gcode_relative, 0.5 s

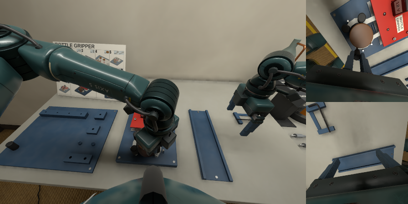R 400 -310 937, 0 0 -100, -100 9 0, 110. L 299 -13 927, 9 0 -100, 71 -70 7, 18. Base. Head 0 42. Camera 113 0 1280, 74 0 -67, 0 -100 0

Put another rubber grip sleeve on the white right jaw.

T2 G91 G1 X2.1 Y0.8 Z-16.9 A0.0 B0.0 C0.0 S0.0
